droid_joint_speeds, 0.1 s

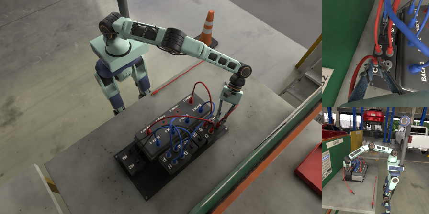R joints -16 73 34 51 106 -82 -58, 692 161 164, 28 -59 -76, -91 -41 -1, 16. Torso joints 453. Base. Camera 881 -370 1161, -39 31 -87, 63 78 -1

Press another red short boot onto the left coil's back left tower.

[-0.01, 0.04, -0.01, -0.03, -0.01, 0.01, 0.00, 0.95, 0.000, 0.000, 0.000, 0.00]
